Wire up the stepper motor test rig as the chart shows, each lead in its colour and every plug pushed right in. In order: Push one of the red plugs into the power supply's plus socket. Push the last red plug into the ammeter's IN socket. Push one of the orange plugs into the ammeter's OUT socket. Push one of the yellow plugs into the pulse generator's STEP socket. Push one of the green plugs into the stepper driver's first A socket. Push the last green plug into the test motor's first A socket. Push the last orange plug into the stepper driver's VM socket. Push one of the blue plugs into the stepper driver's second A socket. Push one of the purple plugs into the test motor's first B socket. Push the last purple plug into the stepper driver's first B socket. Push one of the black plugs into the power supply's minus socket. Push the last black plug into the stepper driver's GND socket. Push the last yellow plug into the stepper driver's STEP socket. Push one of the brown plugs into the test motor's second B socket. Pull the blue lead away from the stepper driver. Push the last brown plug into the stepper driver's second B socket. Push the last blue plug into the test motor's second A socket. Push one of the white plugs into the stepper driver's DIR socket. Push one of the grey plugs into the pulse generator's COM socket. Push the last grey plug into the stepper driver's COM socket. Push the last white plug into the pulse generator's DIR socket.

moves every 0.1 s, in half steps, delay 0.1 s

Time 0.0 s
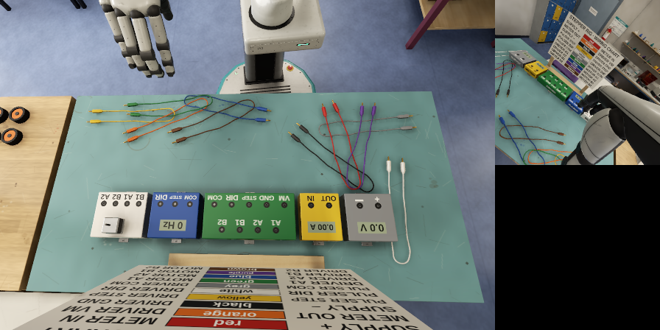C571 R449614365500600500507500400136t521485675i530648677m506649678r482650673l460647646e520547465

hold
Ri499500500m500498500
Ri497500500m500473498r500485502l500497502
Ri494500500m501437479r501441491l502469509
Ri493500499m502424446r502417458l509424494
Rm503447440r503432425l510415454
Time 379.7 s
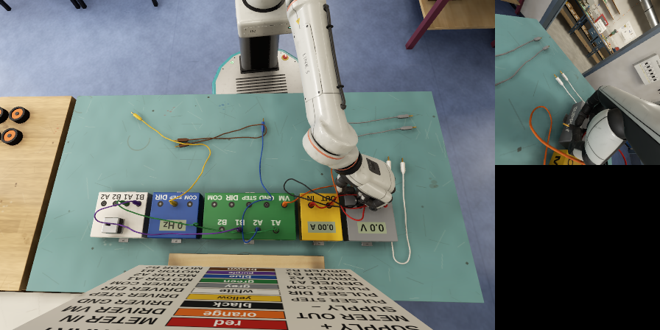C571 R568681288498596473600501494000t524552655i526578657m509562593r486558584l470558575e520598403

Rm500502498r499502498l500501498
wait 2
Rt501507497i501494497m500500499r500501498
R497494506i501493497m500500498l500500499
R498492512r500501498
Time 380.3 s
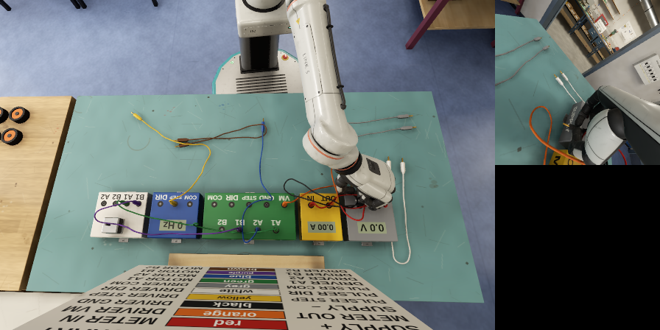C571 R568681288498596473600501494000t524552655i526579657m509563591r486560581l469559573e520598403

R497488518i501493496r500501498
R498484524
R497482528m500501499
R499478530l501501499
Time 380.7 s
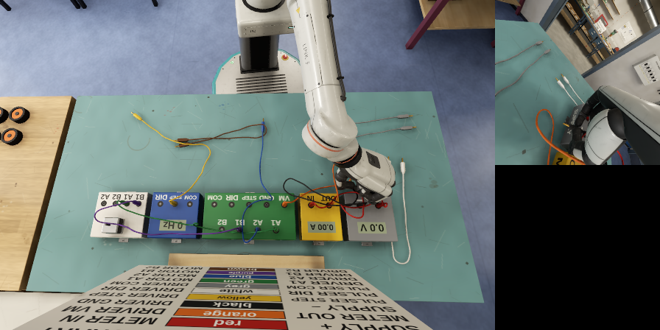C571 R568678293498596473600500494000t524552655i526578657m509564590r486561580l469559573e520591407

R499476530
R496472526
R493474517
R494484509
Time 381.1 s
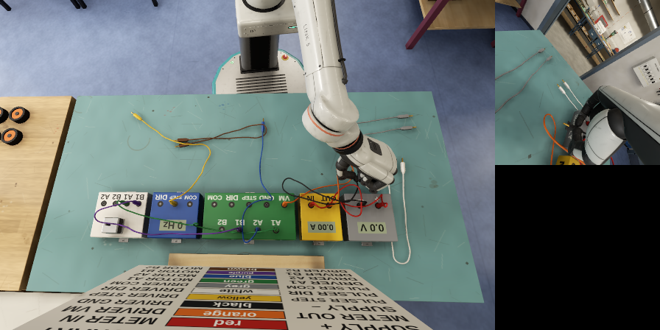C571 R568673298498596472600500494000t524552655i526578657m509564589r486561579l469560572e519584411

R497494506
hold
hold
R500498502
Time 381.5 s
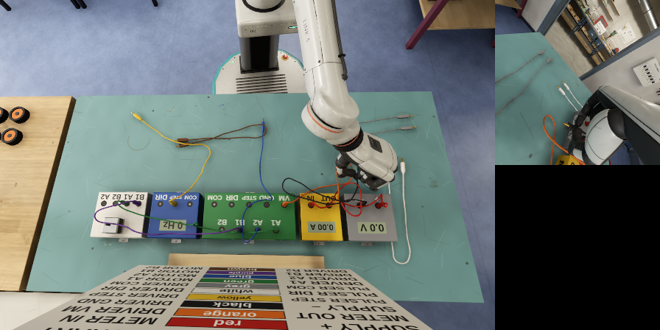C571 R567673298498596473600501494000t524552655i526578657m509564589r486561579l469560572e519583412

hold
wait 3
R498496502
R495490505t501511495i502490494m500499501l500500501
R492480509t501513494i502488493
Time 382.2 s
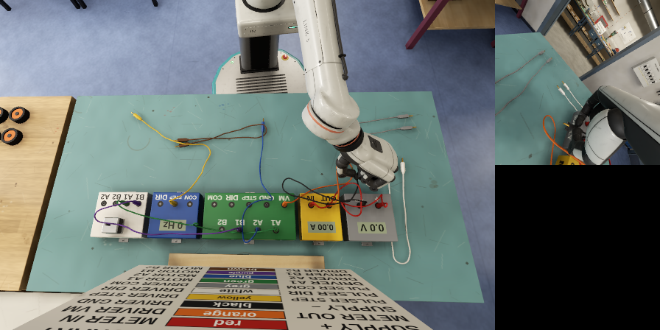C571 R567672298498596473600501494000t524552655i526578657m509564589r486561579l469560572e519583412

R487470514496498499500
R483466517494496497500m500500499
R474466520493492495500t502513494l501500500
R464466518491490494500
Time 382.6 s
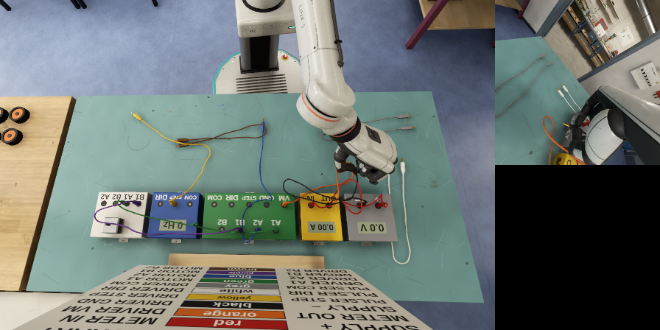C571 R564666301501595469600498498000t524552655i526578657m509564589r486561579l469560572e517577417

R459468515491490494500
R455472513489490494500
R454478510487490494500
R452480510487490494500
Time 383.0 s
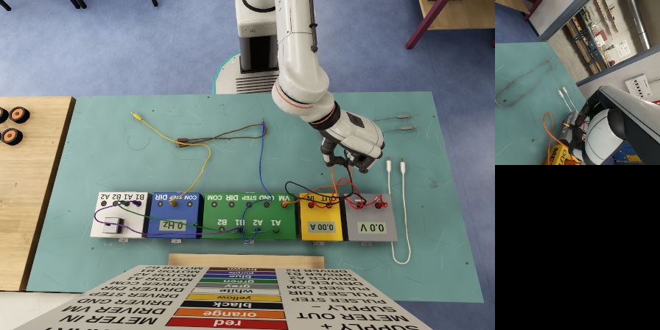C571 R555659303508591460600494506000t524552655i526578657m509564589r486561579l469560572e511571422

R450482508485490493500
R452486506483492493500
R452490506483492493500
R453492502483492493500
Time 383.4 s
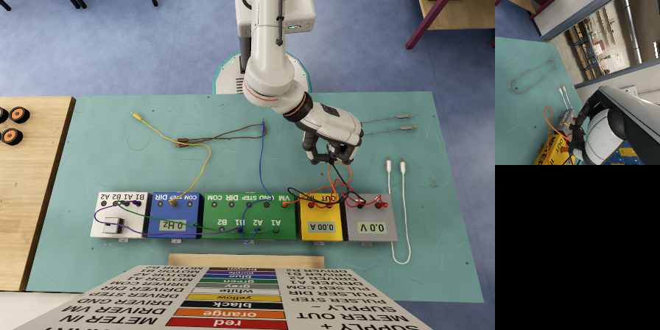C571 R545656304516585449599490514000t524553655i526578657m509564589r486561579l469560572e506568425

R453492500481494495500
R453496500481494495500
R454498496481496495500
R455502492479498494500
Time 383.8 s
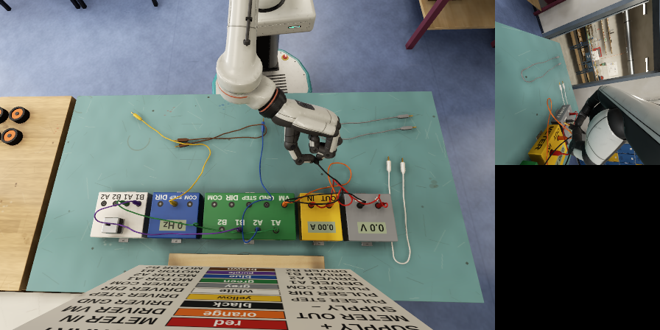C571 R535655302522575438597488520000t524553655i526578657m509564589r486561579l469560572e501567427

R459504493478498496500
R457502491478498498500
R457504489478498498500
R457506489478500498500
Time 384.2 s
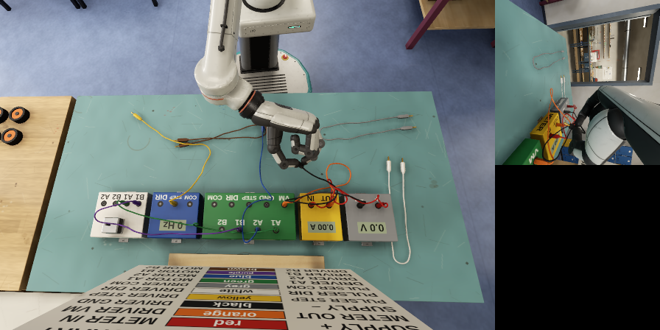C571 R526655299525563426597490524000t524553655i526578657m509564589r486561579l469560572e497568427

R456510486476500498500
R456512482476500498500
R459514479478502500500
R462516475478502500500
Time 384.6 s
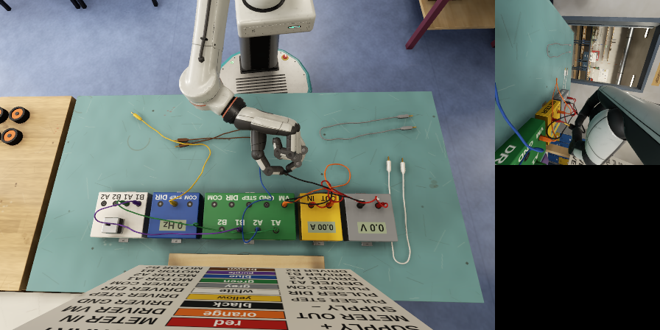C571 R517657294525549416597493525000t524553655i526578657m509564589r486561579l469560572e492571424

R464518474480502501500
R468524472482502501500
R474526471484502501500
R479528468486502502500
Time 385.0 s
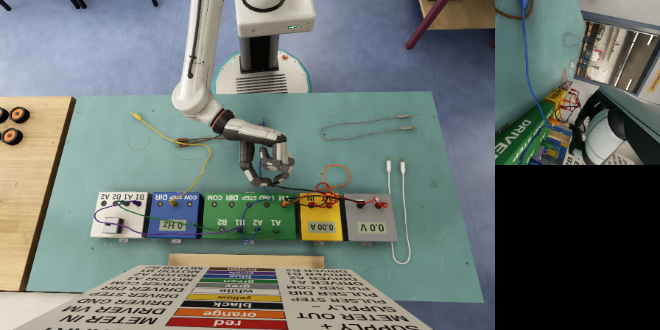C571 R510662287524537410597497525000t524553655i526578657m509564589r486561579l469560572e488578418

R485522469489502502500
R492516476
R497508483
R500506490
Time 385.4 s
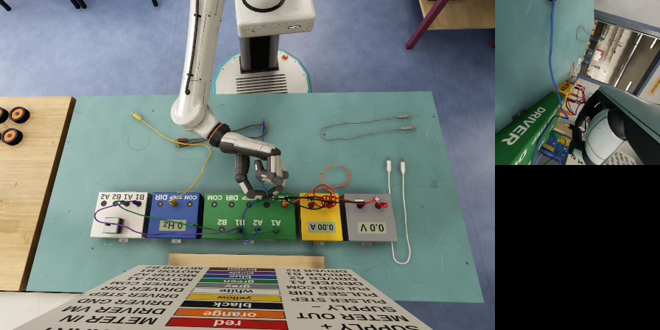C571 R508666281523533409597500525000t524553655i526578657m509564589r486561579l469560572e486584414

hold
hold
R500496502
R500498502498500500500
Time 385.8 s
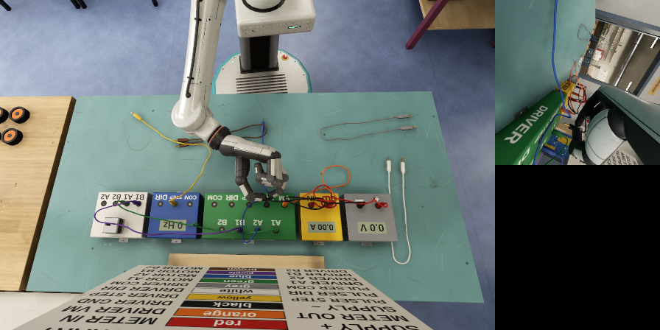C571 R508666280523533408597500524000t524553655i526578657m509564589r486561579l469560572e486585413

hold
hold
R500498500i502489494
R498500498498500500500t503512494i502490495
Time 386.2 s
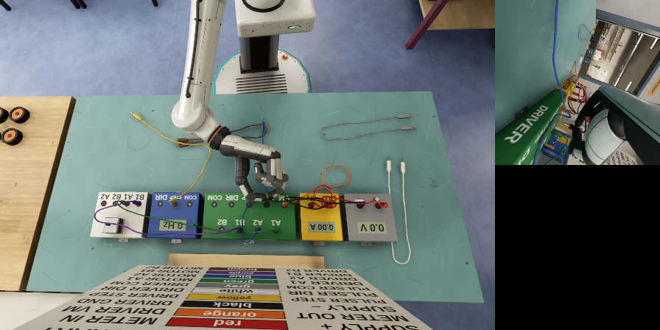C571 R508666280523532408597500524000t524553655i526578657m509564589r486561579l469560572e486585413

R500502498496500497500t503511494
R500504498494500497500t503510495i502491495
R502506500492500497500
R502506500492500497500
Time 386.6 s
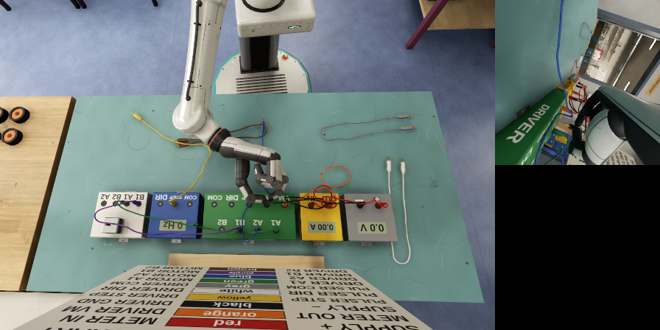C571 R508667279524528407597499525000t524553655i526579658m509564589r486561579l469560572e486587412

R500508500492500497500t502509495
R498508498492500497500
R500508498492500497500
R502508500492500497500
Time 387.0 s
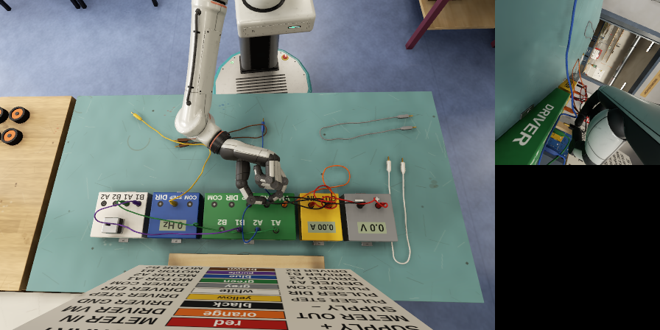C571 R508669278524523406597498525000t524553655i526579658m509564589r486561579l469560572e485590410

R502508500494500497500
R502512502
R500510502
R500508502
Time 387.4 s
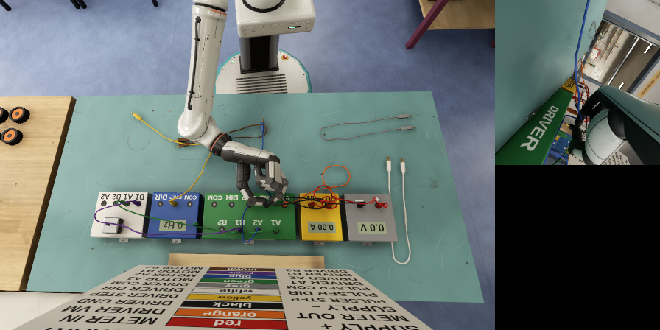C571 R508672278525520405597497525000t524553655i526579658m509564589r486561579l469560572e485592409

R500504502
R500502502t501509496
R500502502
R500502502
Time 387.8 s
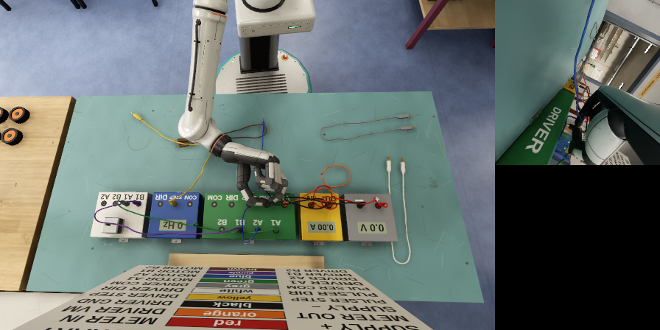C571 R508673278525520405597497525000t524553655i526579658m509564589r486561579l469560572e485592409

R500502500
R500504500
hold
R502504502
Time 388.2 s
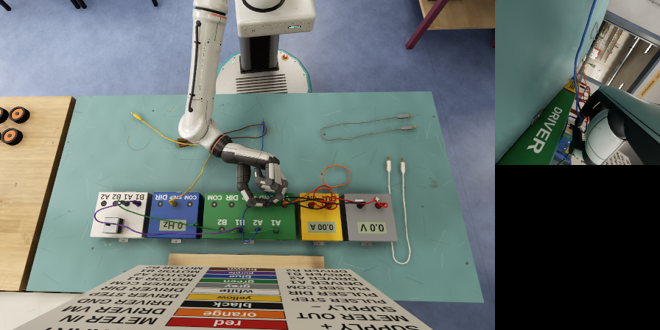C571 R508673278525520405597497525000t523553655i526579658m509564589r486561579l469560572e485593408

hold
hold
hold
hold
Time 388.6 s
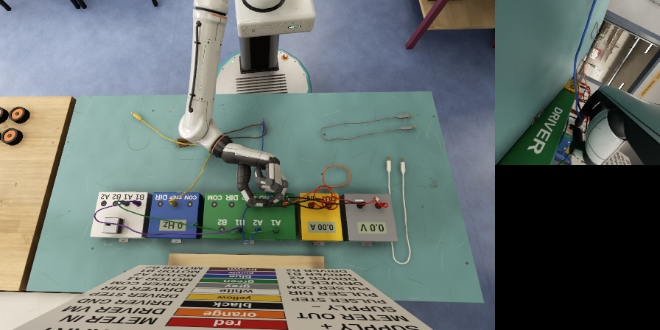C571 R508673278525520405597497525000t523553655i526579658m509564589r486561579l469560572e485593408

hold
R499502504
hold
R497500506502500500500
R495498505t502508497i501492496
R495498507504500503500
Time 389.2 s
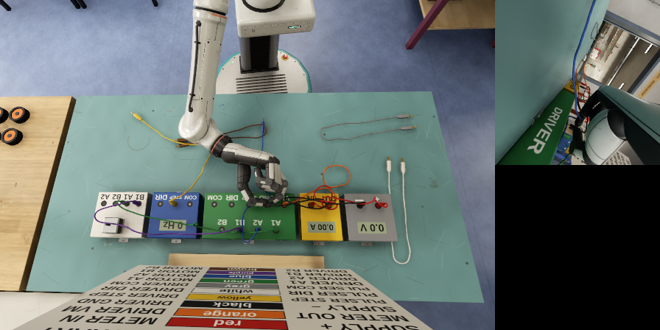C571 R508673278525521405597497525000t523553655i526579658m509564589r486561579l469560572e484592409

R495498507503500505500
R495496507503500505500
R495496505504500503500
R495496503504502503500
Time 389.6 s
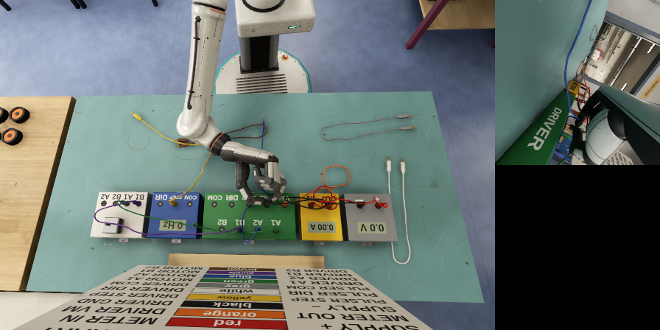C571 R507673279524524406597500525000t523553656i526579658m509564589r486561579l469560572e485591410

hold
R499498504502500502500
R499498504
hold
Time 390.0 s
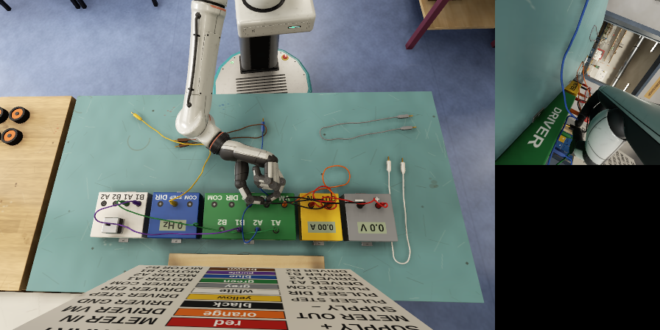C571 R506673280523526406597501524000t523553656i526579658m509564589r486561579l469560572e485590410

hold
hold
hold
hold
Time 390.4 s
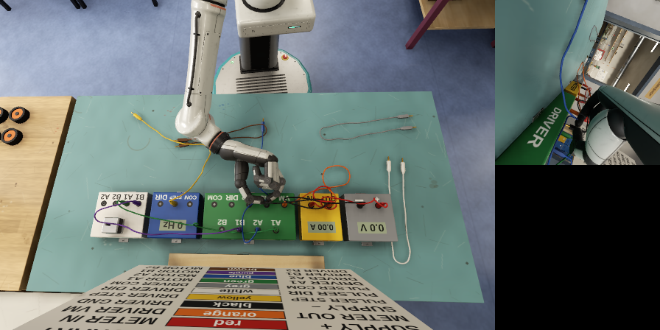C571 R506673280523526406597501524000t523553656i526579658m509564589r486561579l469560572e485589410

hold
hold
hold
R500496502
R500494502
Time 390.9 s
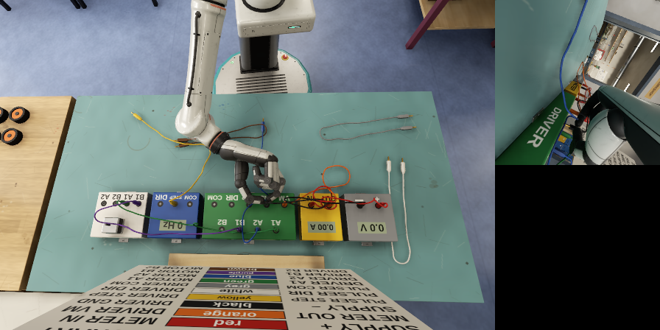C571 R506673280523526406597501524000t523553656i526579658m509564589r486561579l469560572e485589410

R502494500
R504496499
R509496497
R508498499
